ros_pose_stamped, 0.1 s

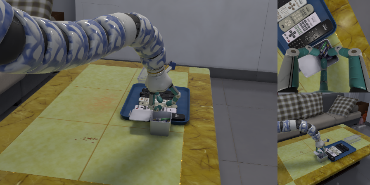R 833 -601 93, 32 -18 -93, -84 -51 -18, 25, tips 0 -20 132, 17 10 133, -18 10 133. Camera -333 -673 594, 92 13 -36, 15 -99 4
pose: {position: {x: 0.8334, y: -0.6013, z: 0.0926}, orientation: {x: 0.850, y: -0.493, z: 0.187, w: 0.000}}
gripper: {position: 0.0245}
thumb: {thumb_x: 0.0000, thumb_y: -0.0204, thumb_z: 0.1323}
index: {index_x: 0.0173, index_y: 0.0098, index_z: 0.1329}
middle: {middle_x: -0.0176, middle_y: 0.0105, middle_z: 0.1329}

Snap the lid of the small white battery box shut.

pose: {position: {x: 0.8279, y: -0.5871, z: 0.0951}, orientation: {x: 0.863, y: -0.463, z: 0.200, w: 0.011}}
gripper: {position: 0.0578}
thumb: {thumb_x: 0.0000, thumb_y: -0.0354, thumb_z: 0.1393}
index: {index_x: 0.0383, index_y: 0.0218, index_z: 0.1469}
middle: {middle_x: -0.0386, middle_y: 0.0225, middle_z: 0.1469}
